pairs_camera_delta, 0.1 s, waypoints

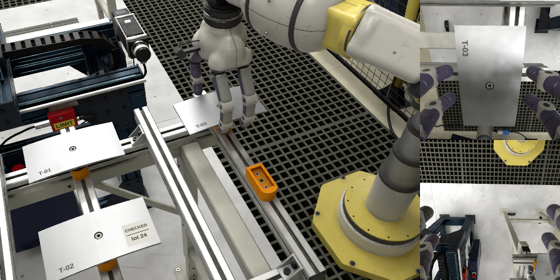R 219 -479 1225, -1 69 72, 43 65 -62, 202, tips 29 -117 235, 29 116 235, -29 116 235, -29 -116 235. L 26 -94 1083, -1 70 71, -40 -66 64, 133, tips 29 78 235, 29 -80 235, -29 -80 235, -29 80 234. Camera 783, 1 -69 -72

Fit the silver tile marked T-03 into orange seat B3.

R: position x=+0 y=+0 z=+0 thumb thumb_x=+0 thumb_y=+0 thumb_z=+0 index index_x=+0 index_y=+0 index_z=+0 middle middle_x=+0 middle_y=+0 middle_z=+0 ring ring_x=+0 ring_y=+0 ring_z=+0 | L: position x=+0 y=+4 z=+2 rotation rx=+0.4 ry=-0.2 rz=-0.4 grip=-22 thumb thumb_x=+0 thumb_y=-8 thumb_z=+0 index index_x=+0 index_y=+17 index_z=+0 middle middle_x=+0 middle_y=+17 middle_z=+0 ring ring_x=+0 ring_y=-18 ring_z=+0
